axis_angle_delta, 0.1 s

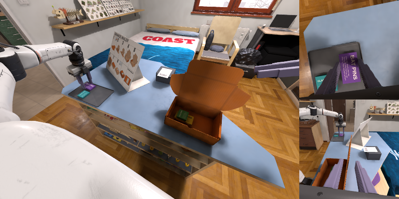R 600 -152 284, -5 91 -41, 99 0 -11, 34. L 443 695 25, -1 18 -98, 100 2 0, 50. Base. Head 28 46. Camera 141 38 472, 61 33 -72, 47 -88 0

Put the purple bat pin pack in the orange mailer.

right position: 0.0 0.0 0.0
left position: 0.1 0.0 1.6; rotation: -0.93 -0.37 -0.04 0.1; gripper: 4.1
base: 0.0 0.0 0.0
head: -0.1 0.0
